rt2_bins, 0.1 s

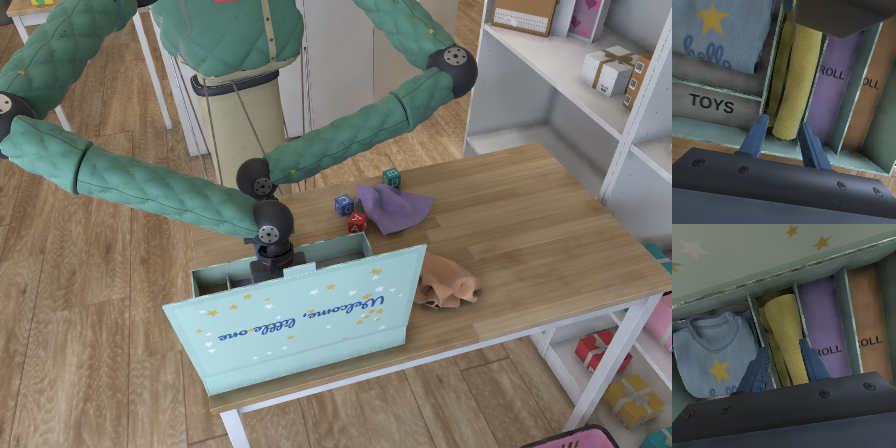R 817 -181 86, 23 -4 -97, -19 -98 0, 42. L 676 -159 86, 22 -4 -97, -15 -99 0, 42. Base. Camera 1492 -335 962, -67 28 -68, 42 91 -4

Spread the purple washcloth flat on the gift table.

0 124 129 139 128 128 128 157 124 129 139 128 128 128 157 128 128 128
